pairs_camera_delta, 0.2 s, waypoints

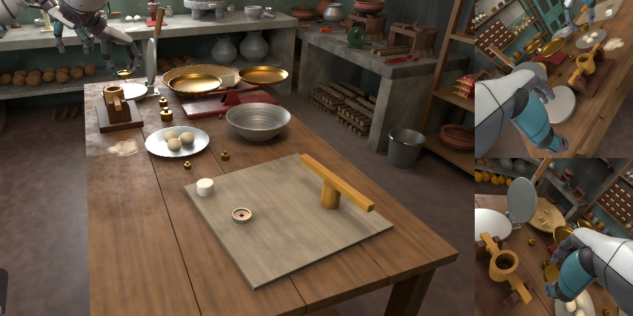R -400 -306 1264, 1 86 51, 69 -38 62, 40, tips 22 28 153, 30 88 154, 6 89 155. L -679 -453 1512, 0 86 52, -99 -5 9, 90, tips 21 -3 153, 30 -113 155, 6 -113 155. Base. Camera 1397, 0 -86 -52

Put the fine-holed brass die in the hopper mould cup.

R: position x=-36 y=-22 z=+33 rotation rx=+0.0 ry=-1.3 rz=-0.8 grip=-15 thumb thumb_x=+0 thumb_y=+12 thumb_z=-2 index index_x=+0 index_y=-8 index_z=-1 middle middle_x=+0 middle_y=-5 middle_z=-2 | L: position x=+0 y=+0 z=+0 rotation rx=+0.0 ry=+0.0 rz=-0.1 grip=+1 index index_x=+0 index_y=+0 index_z=+0 middle middle_x=+0 middle_y=+0 middle_z=+0 | base forward=+0 left=+0 turn_left=+0.0
